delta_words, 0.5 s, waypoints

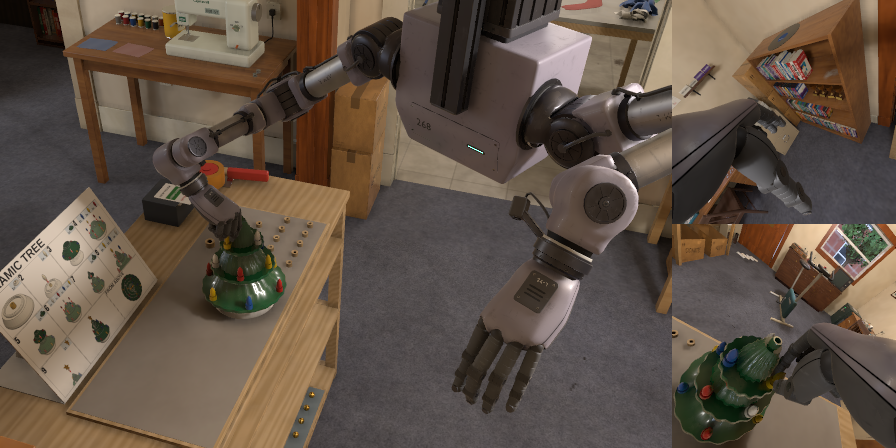R -218 992 1264, 1 100 0, 93 -1 -37, 0, tips 14 37 124, 21 57 125, 5 45 63, -12 43 56, -28 41 50. L 214 617 560, 0 100 0, 72 0 70, 96, tips 15 12 123, 26 -105 124, 5 -106 125, -16 -106 122, -40 -102 103. Base. Camera 2083, 2 60 80, 100 -4 0

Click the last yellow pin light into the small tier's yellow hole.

R right 2 down 6 away 2 tipaway 0t503513496i499487495m500500500r500500500l500500500 L right 0 B500500500
